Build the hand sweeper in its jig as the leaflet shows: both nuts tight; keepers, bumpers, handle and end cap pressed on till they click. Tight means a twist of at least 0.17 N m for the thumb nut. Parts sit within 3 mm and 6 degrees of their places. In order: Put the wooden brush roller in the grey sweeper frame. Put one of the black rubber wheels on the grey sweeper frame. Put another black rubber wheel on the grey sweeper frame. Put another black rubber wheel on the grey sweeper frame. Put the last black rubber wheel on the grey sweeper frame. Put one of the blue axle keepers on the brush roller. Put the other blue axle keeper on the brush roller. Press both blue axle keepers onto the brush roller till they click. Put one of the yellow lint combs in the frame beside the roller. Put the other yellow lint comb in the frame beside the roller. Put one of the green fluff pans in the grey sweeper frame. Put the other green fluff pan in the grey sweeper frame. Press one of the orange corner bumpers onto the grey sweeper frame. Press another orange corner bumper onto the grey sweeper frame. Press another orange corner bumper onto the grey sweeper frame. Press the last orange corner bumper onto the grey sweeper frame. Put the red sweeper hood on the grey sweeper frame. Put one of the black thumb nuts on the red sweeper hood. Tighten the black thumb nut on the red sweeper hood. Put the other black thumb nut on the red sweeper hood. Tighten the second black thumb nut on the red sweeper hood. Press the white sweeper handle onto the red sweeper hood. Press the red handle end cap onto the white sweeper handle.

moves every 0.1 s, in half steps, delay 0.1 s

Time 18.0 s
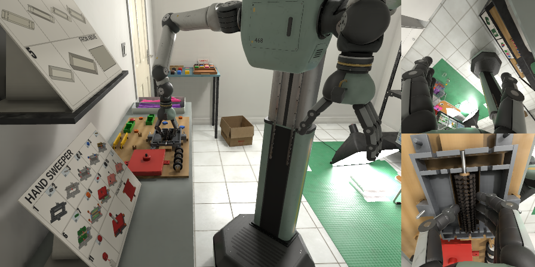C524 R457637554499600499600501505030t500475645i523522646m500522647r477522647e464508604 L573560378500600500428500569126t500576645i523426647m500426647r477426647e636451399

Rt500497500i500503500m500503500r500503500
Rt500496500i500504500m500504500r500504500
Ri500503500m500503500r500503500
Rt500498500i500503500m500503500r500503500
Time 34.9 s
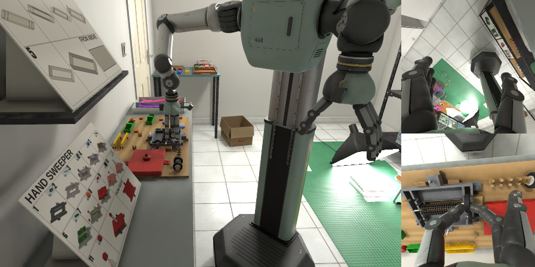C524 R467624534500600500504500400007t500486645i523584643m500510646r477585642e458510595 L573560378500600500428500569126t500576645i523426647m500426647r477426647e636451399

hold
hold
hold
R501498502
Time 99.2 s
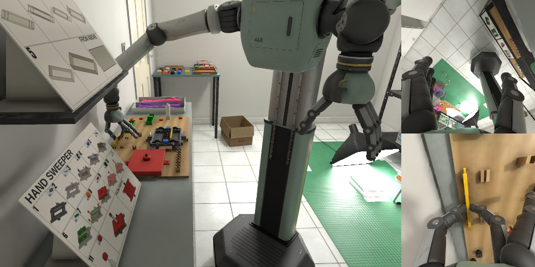C524 R395638547500600500600500504002t500489645i523599632m500508646r477599632e449519570 L573560378500600500428500569126t500576645i523426647m500426647r477426647e636451399

R502460499i500494505m500489495r500494505
R508452501i500493505r500493505
R521454503i500493504r500493504
R548464507t500507497i500493504r500493504
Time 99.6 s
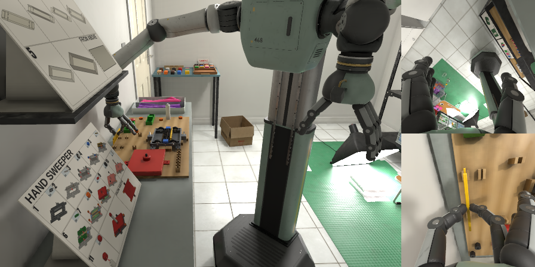C524 R396630546500600500600500504001t500490645i523592637m500508646r477592638e449515574 L573560378500600500428500569126t500576645i523426647m500426647r477426647e636451399

R576476510500500497500i500493504r500493504
R598482512i500493504r500493504
R611484512501500494500i500493504r500493504
R620486513i500493503
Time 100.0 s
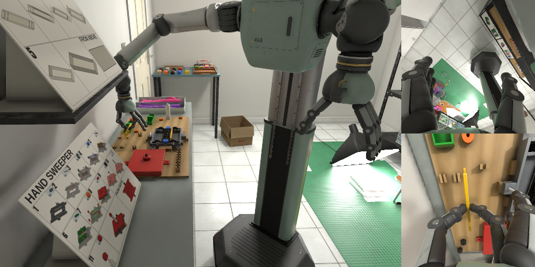C524 R413625549501600500600499504001t500490645i523584642m500508646r477583643e454509588 L573560378500600500428500569126t500576645i523426647m500426647r477426647e636451399

R620486513499500496500
R620486513499500496500
R611484509501500494500
R593492509501500494500
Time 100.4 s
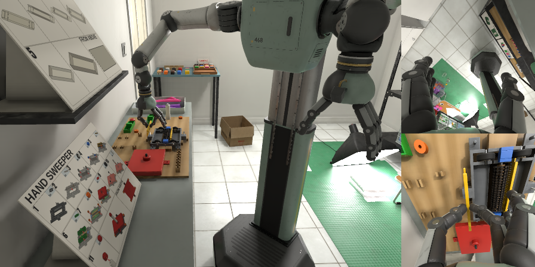C524 R438622552504600500600496504001t500490645i523578644m500508646r477580645e462506602 L573560378500600500428500569126t500576645i523426647m500426647r477426647e636451399

R572502508
R542516507
R522526505
R510528502499500498500
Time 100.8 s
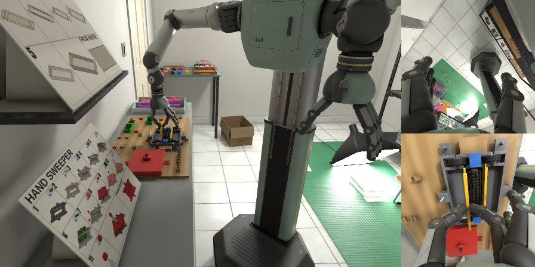C524 R451624553506600501600494504001t500490645i523578644m500508646r477580645e466504607 L573560378500600500428500569126t500576645i523426647m500426647r477426647e636451399

R504526502
R501516502
hold
hold
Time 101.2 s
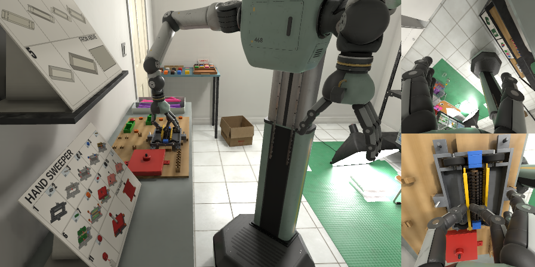C524 R451629553506600500600494504001t500490645i523578644m500508646r477580645e464506605 L573560378500600500428500569126t500576645i523426647m500426647r477426647e636451399

hold
hold
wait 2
R498500501
R497500503498500501500
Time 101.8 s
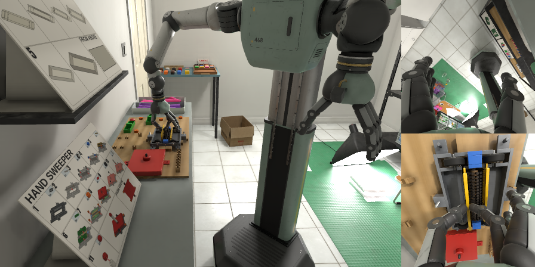C524 R451629553506600500600494504001t500490645i523578644m500508646r477580645e464506605 L573560378500600500428500569126t500576645i523426647m500426647r477426647e636451399

R500500503
R501500504
hold
hold
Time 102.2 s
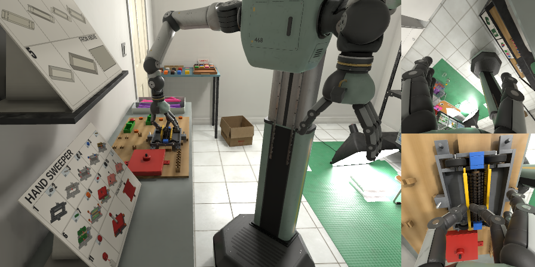C524 R451629554506600499600494504001t500490645i523578644m500508646r477580645e465506605 L573560378500600500428500569126t500576645i523426647m500426647r477426647e636451399

hold
R500504500
R501508502499500498500
R503508500
R503506500
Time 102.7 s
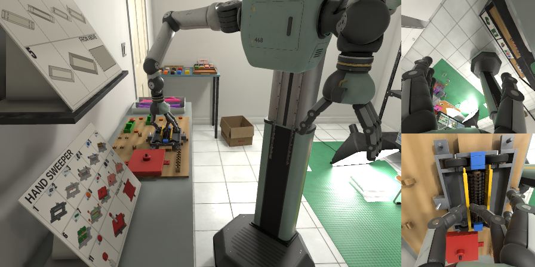C524 R450630554507600499600493504001t500490645i523578644m500508646r477580645e464506605 L573560378500600500428500569126t500576645i523426647m500426647r477426647e636451399

hold
hold
R500506500
hold
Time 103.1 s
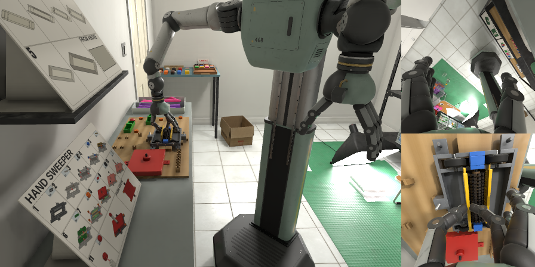C524 R451630554507600499600494504001t500490644i523578644m500509646r477580645e464506605 L573560378500600500428500569126t500576645i523426647m500426647r477426647e636451399

R501502502
R503494500
R503488500
R500492500502500493500
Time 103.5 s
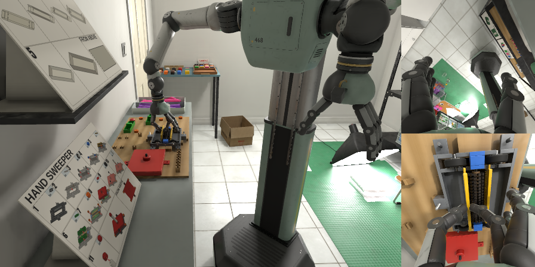C524 R451630554507600499600493504001t500490644i523578644m500509646r477580645e464506605 L573560378500600500428500569126t500576645i523426647m500426647r477426647e636451399

R498500501501500486500
hold
R500502500
R503502500
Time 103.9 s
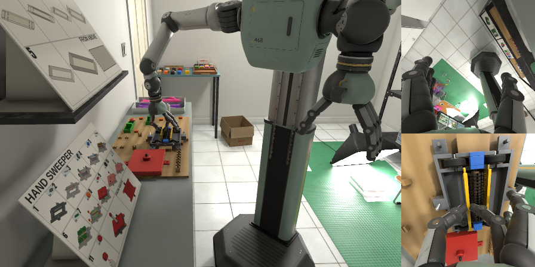C524 R450630554513599500599487504001t500490644i523578644m500509646r477580645e463507603 L573560378500600500428500569126t500576645i523426647m500426647r477426647e636451399

R504504502
R503504500
R503504500
hold
